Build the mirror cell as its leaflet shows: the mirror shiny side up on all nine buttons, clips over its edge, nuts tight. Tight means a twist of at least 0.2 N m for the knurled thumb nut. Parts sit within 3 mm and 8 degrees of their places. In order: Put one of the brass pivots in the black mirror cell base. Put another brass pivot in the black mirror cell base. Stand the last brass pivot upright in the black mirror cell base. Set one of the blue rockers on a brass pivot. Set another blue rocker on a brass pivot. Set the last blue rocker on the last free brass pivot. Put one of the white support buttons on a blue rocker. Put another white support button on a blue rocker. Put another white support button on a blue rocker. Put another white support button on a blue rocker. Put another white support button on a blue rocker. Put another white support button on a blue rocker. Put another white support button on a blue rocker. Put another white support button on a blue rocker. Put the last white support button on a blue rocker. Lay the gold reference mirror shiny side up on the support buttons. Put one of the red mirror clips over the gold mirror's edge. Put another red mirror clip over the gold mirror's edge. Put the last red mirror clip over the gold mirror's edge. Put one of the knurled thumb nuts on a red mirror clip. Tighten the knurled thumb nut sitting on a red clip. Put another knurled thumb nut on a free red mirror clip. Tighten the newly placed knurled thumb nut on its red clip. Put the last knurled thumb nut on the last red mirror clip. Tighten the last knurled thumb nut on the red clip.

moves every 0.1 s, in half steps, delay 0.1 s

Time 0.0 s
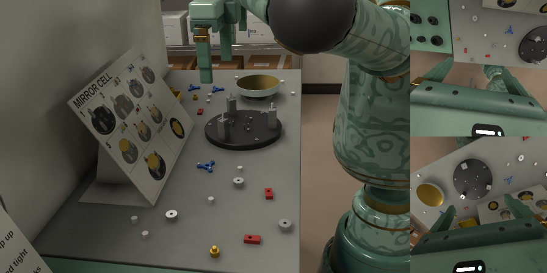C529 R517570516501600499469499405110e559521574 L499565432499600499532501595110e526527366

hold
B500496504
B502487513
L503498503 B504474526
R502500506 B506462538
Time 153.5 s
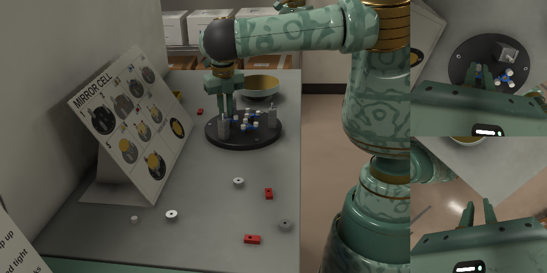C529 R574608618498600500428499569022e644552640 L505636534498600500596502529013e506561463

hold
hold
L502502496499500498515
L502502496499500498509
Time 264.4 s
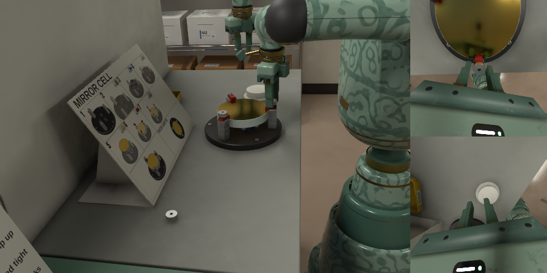C529 R525608598501600501594499534025e577559648 L537624521499600499536501593034e536549451

L500500500500400500466
L502498499500438500500e502486506
L502498499500486500500
L502498499500542500500
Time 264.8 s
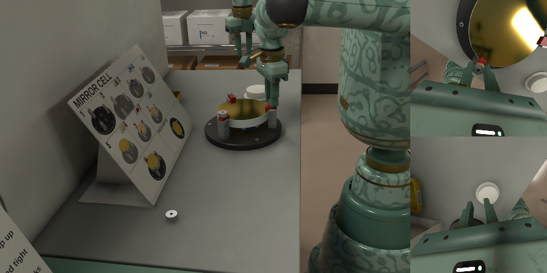C529 R525608598500600501594499534025e577559648 L537624521500600498471502596024e537543454

L502498499500584500500
L502498499500604500500
L502498499500608500500
L502498496500608500500
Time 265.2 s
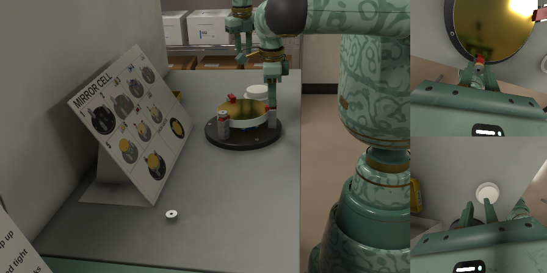C529 R525609598501600501594499534025e577559648 L537624521499600499519502598024e537548452

L502498496500606500500
L502498496500606500500e500540490
L500498497500606500500
L500498497500606500500
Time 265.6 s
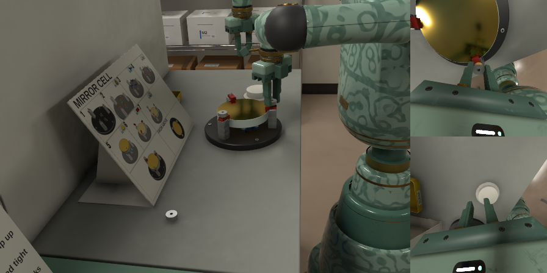C529 R525608598500600501594499534025e577559648 L538624522499600500583501556024e536555450

L500498497500606500500
L500498497500606500500
L500498497500608500500e503536497
L500498497500608500500
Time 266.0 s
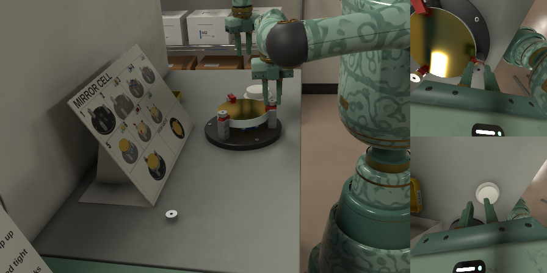C529 R525608598500600501594499534025e577559648 L539624522499600501599501484024e537562448

L500498497500606500500
L500498497500606500500e506536498
L500498497500606500500
L500498497501606502500
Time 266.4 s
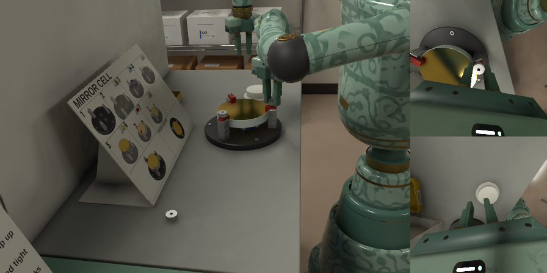C529 R525608598500600501594499534025e577559648 L540624521500600501558501419024e537569448

L499498498501608502500
L499498498500608500500e508536501
L499498498500608500500
L499498498500608500500
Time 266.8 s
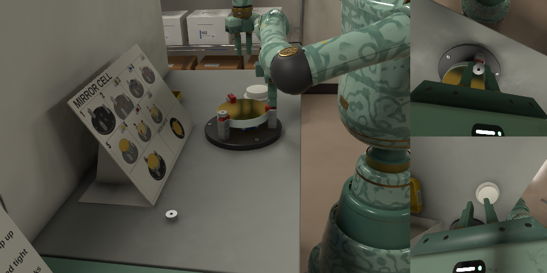C529 R525608598500600501594499534025e577559648 L540624520501600501486501401024e539576449

L499498498501604502500
L499498498501606502500e512538505
L499500498500606500500
L499498498502606499500
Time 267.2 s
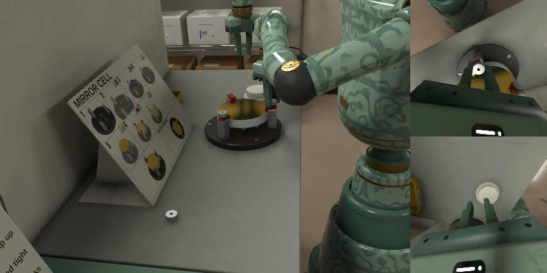C529 R525608598500600501594499534025e577559648 L539624519501600500421501439024e541583449

L499498498502606499500
L499498498500606500500e516536510
L499498498500606500500
L499498498500608500500
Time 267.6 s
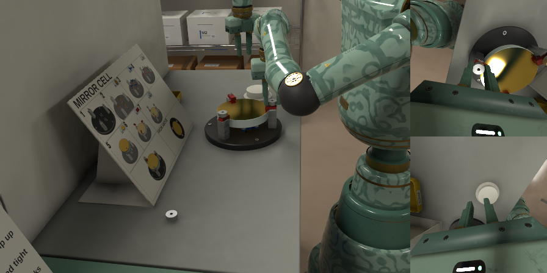C529 R525608598500600501594499534025e577559648 L538624519502600499401502512024e544590451

L500498497503600500500
L500498497502564499500
L500498497500524500500
hold
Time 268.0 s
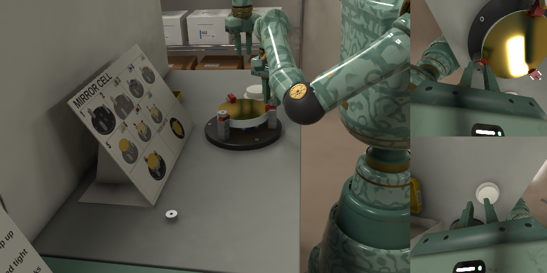C529 R525609598501600501594499534025e577559648 L537624520501600499429502570024e547596453

hold
L502500499500500500500
hold
hold
hold
L502500499500500500500
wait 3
L502500499500500500515
L500500500500496500510
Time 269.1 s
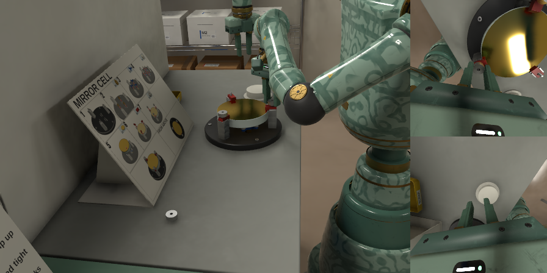C529 R525608598500600501594499534025e577559648 L537624520501600499431501572024e547596453

L500500500500484500500
L502498499498446501500
L500498497498410501500
L500498500500392500500e484468487
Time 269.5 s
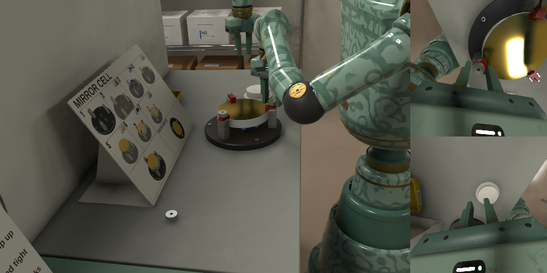C529 R525608598500600501594499534025e577559648 L538625520501600499419502559034e546594453

L500498500500388500500
L502498499500388500500e487468490
L502498499500386500500
L502498499500388500500
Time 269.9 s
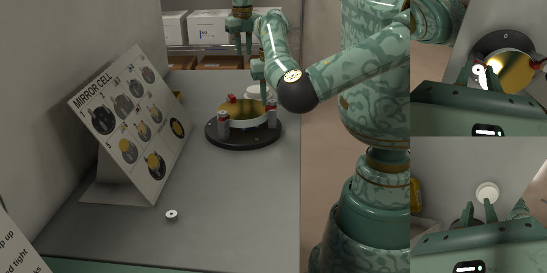C529 R525608598500600501594499534025e577559648 L538624519502600499401501483034e542587450

L500498500500386500500e489466493
L500498500501386502500
L501500502500388500500
L500500500500386500500
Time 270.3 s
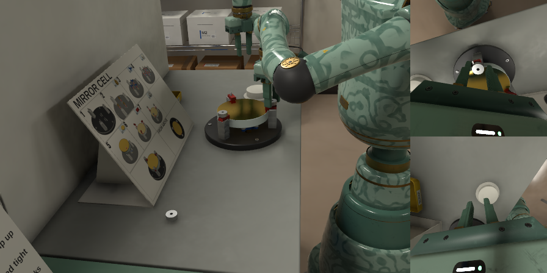C529 R525608598500600501594499534025e577559648 L539624519501600501445501416034e540579449

L500498500500386500500e490468498
L500498500500388500500
L500498500500388500500
L500498500500386500500
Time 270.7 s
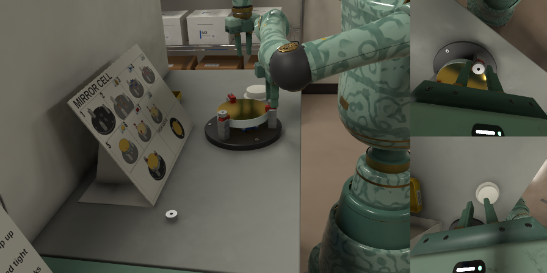C529 R525609598501600501594499534025e577559648 L540624520500600501524501403034e538572448

L502500499500386500500e496468501
L502500499500386500500
L502498499499386498500
L501498502500388500500
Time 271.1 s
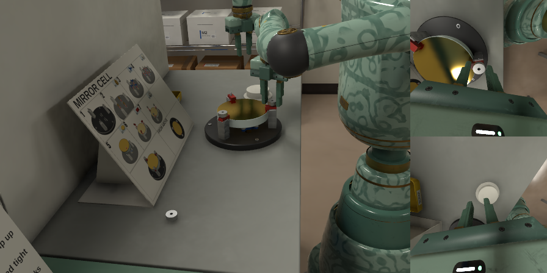C529 R525608598500600501594499534025e577559648 L539625521499600501588501452034e537565448

L501498502500386500500e498468504
L502498499500386500500
L502498499500386500500
L503498500500388500500
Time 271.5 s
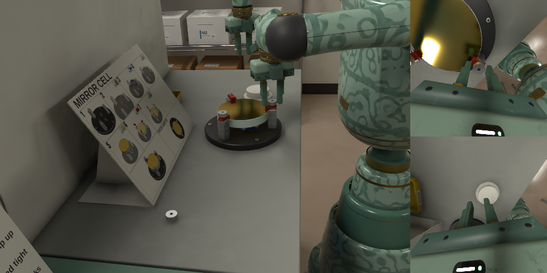C529 R525608598500600501594499534025e577559648 L538624522499600500595501532034e536557449

L501500502500386500500
L500500500500386500500
L500498500500386500500e502470506
L502498499502388499500
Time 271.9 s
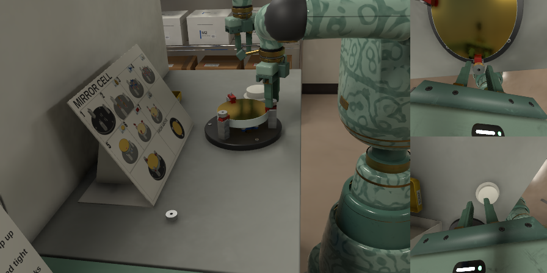C529 R525608598501600501594499534025e577559648 L537625521499600498541502591034e536548452

L502498499500394500466
L500498500500434500500
L500500500500486500500
L500500497500542500500
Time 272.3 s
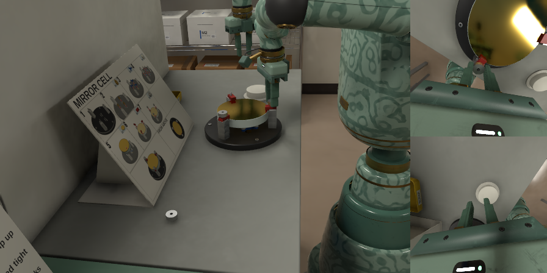C529 R525608598500600501594499534025e577559648 L537624521500600498474502597024e537543454

L502500499500584500500
L502500499500604500500
L502500499500606500500
L500500497500608500500
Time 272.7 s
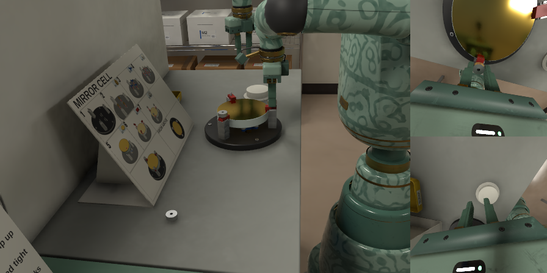C529 R525608598501600501594499534025e577559648 L537624521500600499522502598024e537547452

L500500497502606499500
L500500497500606500500e500540490
L500500497500608500500
L500500497500606500500
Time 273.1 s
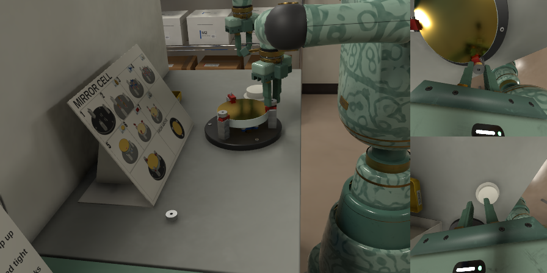C529 R525608598500600501594499534025e577559648 L538624522499600499584501554024e536555450

L500500497500606500500
L500500497500604500500
L500500497500604500500e503538495
L500500497500608500500
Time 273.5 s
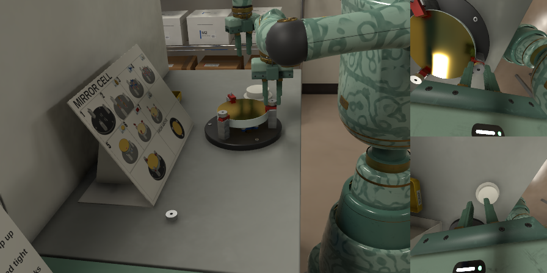C529 R525608598500600501594499534025e577559648 L539624522499600501598501480024e536561449

L499500496500606500500
L500500497500608500500
L500500497500606500500
L500500497500606500500e507538499
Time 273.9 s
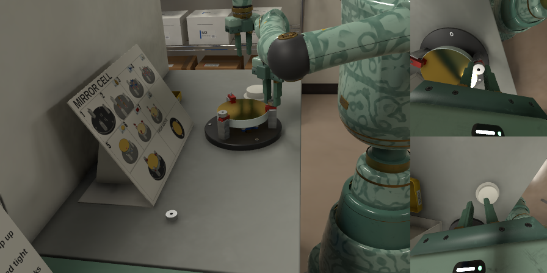C529 R525608598500600501594499534025e577559648 L540624521500600501556501417024e537569448

L500500497500606500500
L500500497500606500500
L500500497500606500500
L500500497500606500500e510538502
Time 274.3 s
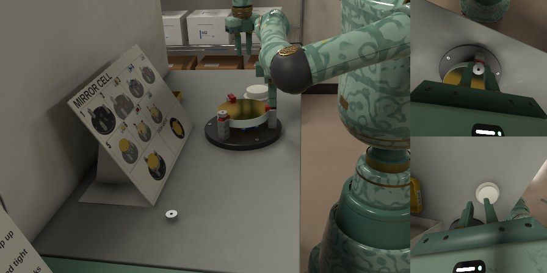C529 R525608598500600501594499534025e577559648 L540625520501600501482501402024e539576448

L499500498500606500500
L499500498500606500500
L499500498502608499500
L499500498502608499500e515538506
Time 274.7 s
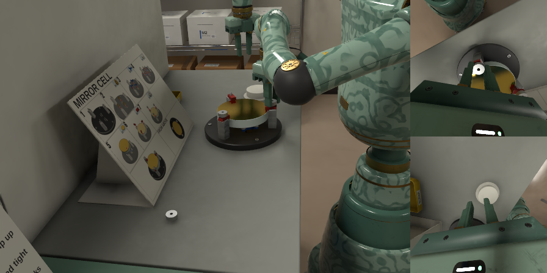C529 R525608598500600501594499534025e577559648 L539625519501600500419501441024e541582449

L499500498500606500500
L499498498500606500500
L499498498500606500500e517536512
L499500498500608500500
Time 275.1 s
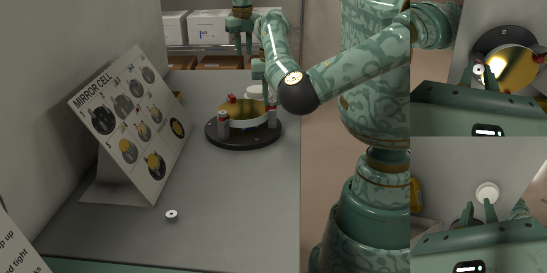C529 R525608598500600501594499534025e577559648 L538625519501600499401502515024e543589451

L499500498500600500500
L499500498500564500500
hold
hold
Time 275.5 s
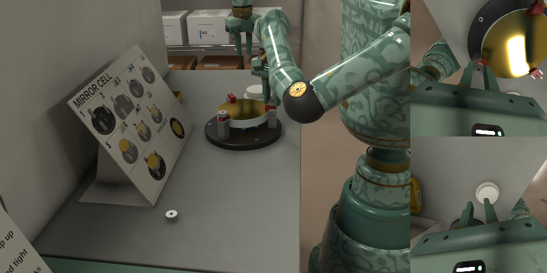C529 R525608598500600501594499534025e577559648 L537625520501600498431502572024e546595453

hold
L500500500500500500500
hold
hold
hold
L500500500500500500500
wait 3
L502500499500496500514
L502500499500486500510
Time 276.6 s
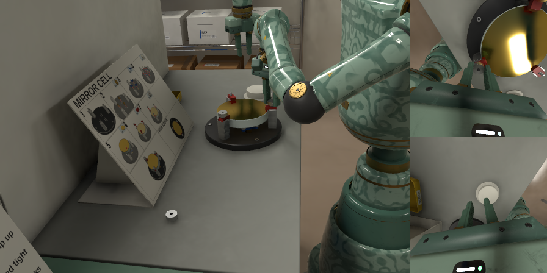C529 R525608598500600501594499534025e577559648 L537625520501600498432502574024e546595453

L500500500500450500500
L500498500500416500500
L500498500501398502500e487472487
L500498500501394502500
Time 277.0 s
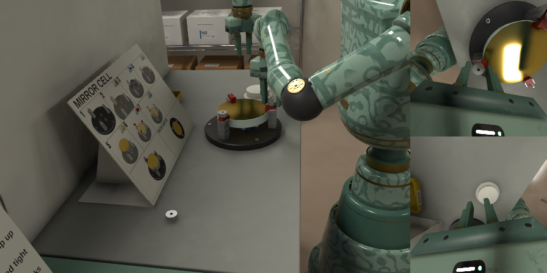C529 R525608598500600501594499534025e577559648 L538625519501600498412502547034e545592452

L502498499500392500500
L502500499500392500500e487470490
L500500500500394500500
L501498502500394500500
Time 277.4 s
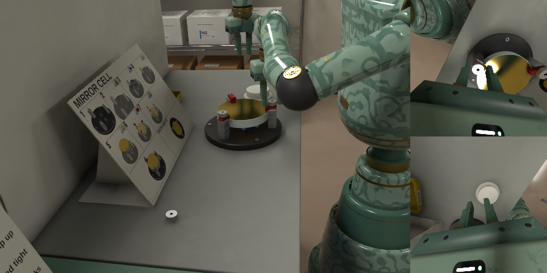C529 R525608598500600501594499534025e577559648 L538625519501600499404501472034e542585450

L500496500500394500500
L502498499500394500500e492472494
L502500499500394500500
L502500499500394500500
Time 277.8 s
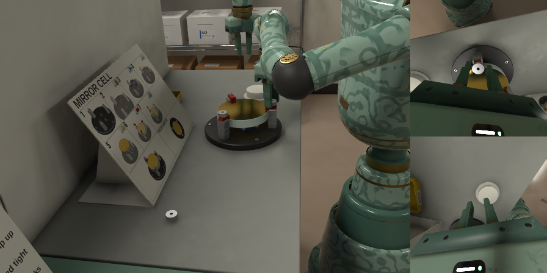C529 R525608598500600501594499534025e577559648 L539625519501600500451501413034e539578449

L502498499500394500500
L502498499500392500500e493470498
L500500500500394500500
L500500500500394500500
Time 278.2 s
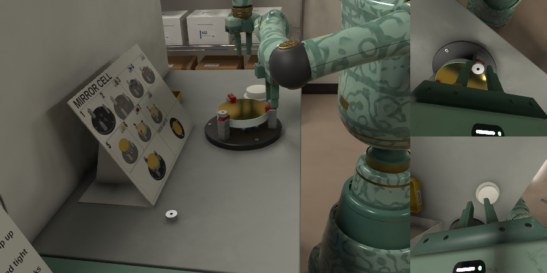C529 R525608598501600501594499534025e577559648 L540625520500600501525501403034e538571448

L500498500500394500500
L503498500500394500500
L502498499500392500500e497468503
L500498500500392500500
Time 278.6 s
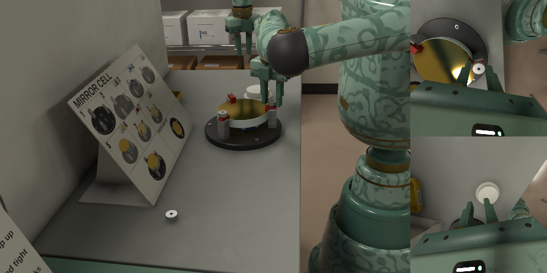C529 R525608598500600501594499534025e577559648 L540625521499600501585501448034e537564448

L500498500500394500500
L500498500499394498500
L503500500499396498500e499472506
L502500499500394500500
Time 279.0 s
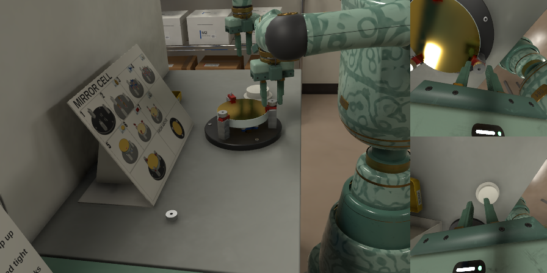C529 R525608598500600501594499534025e577559648 L538625522499600500597501523034e536557449

L502500499500394500500
L500498500500394500500
L500498500500394500500
L500498500500394500500
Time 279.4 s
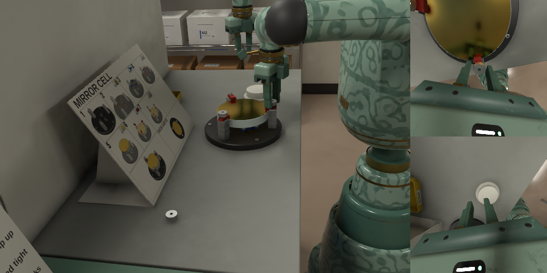C529 R525608598501600501594499534025e577559648 L538625521499600499554501584034e536550451

L502500499500392500500e503470510
L502498499500402500466
L502498499500440500500
L500498500500486500500
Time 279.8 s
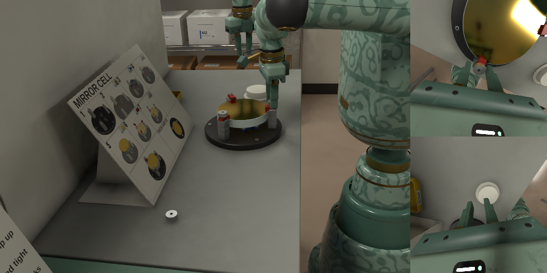C529 R525608598501600501594499534025e577559648 L537625520500600498482502598034e537543453

L502500499500542500500
L502500499500584500500
L502500499500604500500
L502500499500608500500
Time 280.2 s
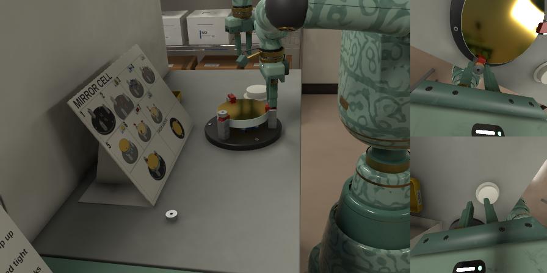C529 R525608598500600501594499534025e577559648 L537625521500600499501501600024e537545453

L502500499500608500500
L502498499500606500500e498540488
L502498499500606500500
L500498497500606500500
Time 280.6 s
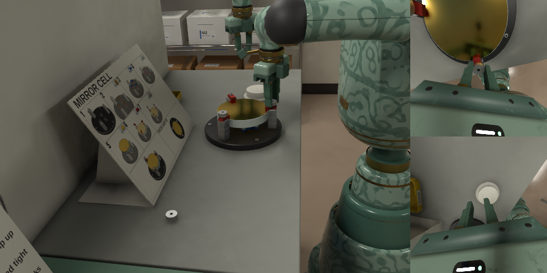C529 R525608598500600501594499534025e577559648 L538625522499600499571501570024e536552451

L500498497502608499500
L500500497500608500500
L500500497500606500500
L500500497500606500500e503538495
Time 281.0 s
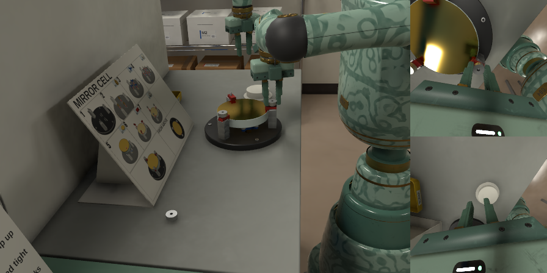C529 R525608598500600501594499534025e577559648 L539625522499600500600501500024e536559449

L500500497500606500500
L500500497500606500500
L500500497500606500500
L500500497500608500500e506536498
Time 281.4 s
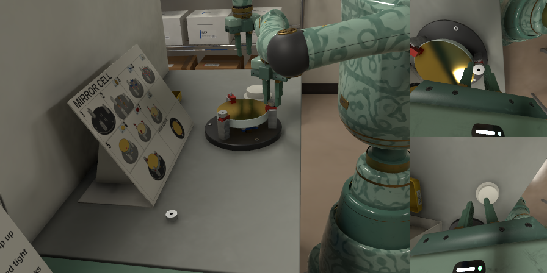C529 R525608598500600501594499534025e577559648 L540625521500600501572501431024e537566449

L499500498500608500500
L499500498500606500500
L499500498500606500500
L499500498500604500500e510538500
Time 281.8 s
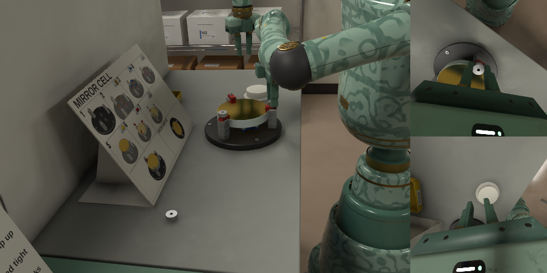C529 R525608598500600501594499534025e577559648 L540625520501600501502501400024e538573448

L499500498500606500500
L499500498502606499500
L497500500502608499500
L497500500500606500500e512536505
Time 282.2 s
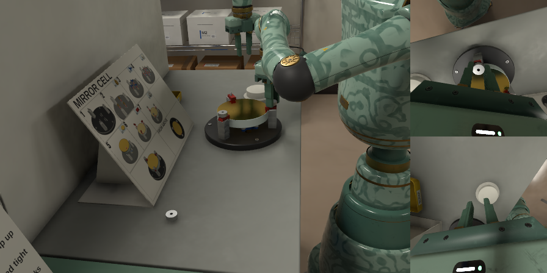C529 R525608598500600501594499534025e577559648 L540625519501600500432501427024e540580449

L498500501500606500500
L498500501502606499500
L498500501502604499500e515538509
L498500501503606500500
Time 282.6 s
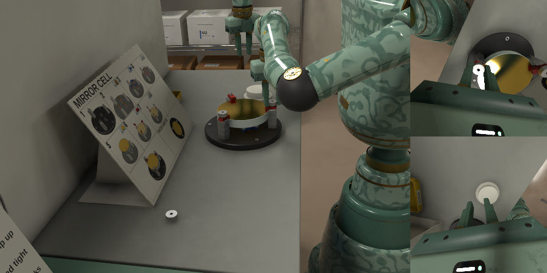C529 R525608598500600501594499534025e577559648 L538625519502600499400502495024e543587450

L498500501503608500500
L500500500502598499500
L500500500500564500500
hold
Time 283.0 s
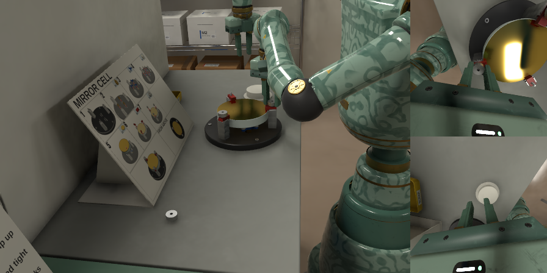C529 R525608598500600501594499534025e577559648 L537625520501600499424502565024e546594452

L500500500500504500500
hold
hold
L500500500500496500514
L500500500500486500510e503504500
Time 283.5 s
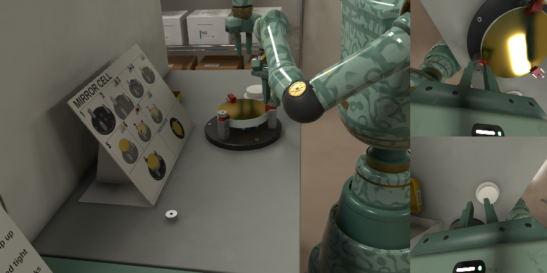C529 R525608598500600501594499534025e577559648 L537625520501600498431502573024e546594453

L500500500500452500500
L500500500500416500500
L500500500500394500500
L500500500500390500500e485470489
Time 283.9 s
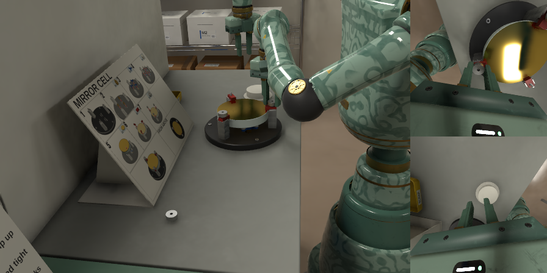C529 R525608598500600501594499534025e577559648 L538625519501600499412502547034e545592452

L502498499500392500500
L502498499500392500500
L502498499500392500500e489468493
L501500502500392500500
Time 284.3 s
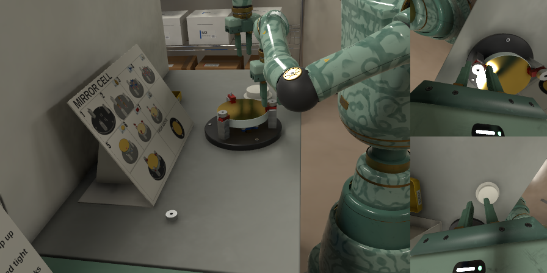C529 R525608598500600501594499534025e577559648 L538625519502600500404502471034e542585449

L501498502500392500500
L500498500498394501500
L502498499500394500500e492470496
L502498499500392500500
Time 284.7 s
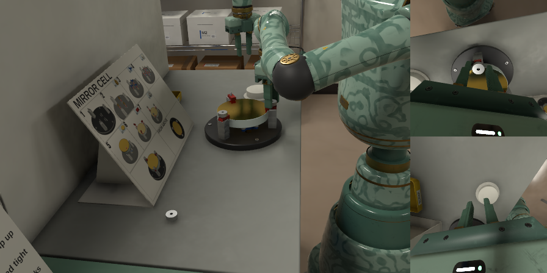C529 R525608598500600501594499534025e577559648 L539625520501600501453501412034e539578449

L502500499500392500500
L500500500500394500500
L500498500500392500500e494470499
L502498499500394500500
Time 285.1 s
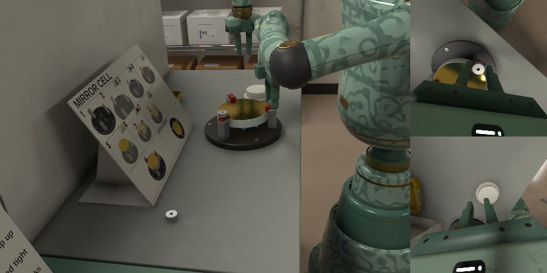C529 R525608598500600501594499534025e577559648 L540625520500600501529501404034e538571448

L502500499500392500500
L500500500500392500500
L500498500500394500500
L500498500500394500500e497472505
